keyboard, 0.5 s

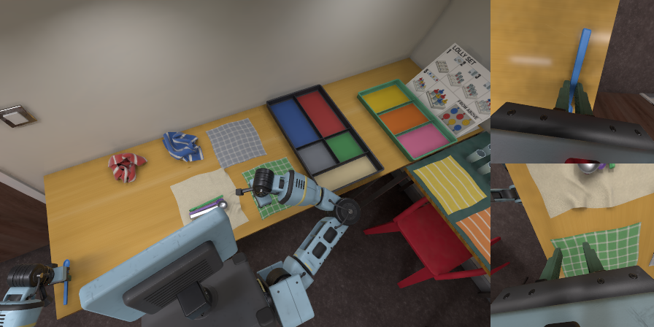R 96 1023 361, -1 100 0, -41 -1 91, 40. L -658 1111 58, 0 100 0, -97 0 -26, 11. Base. Camera 1943, 4 89 46, 100 -4 0

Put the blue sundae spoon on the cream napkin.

L> d13 r38 w7 q2 x5
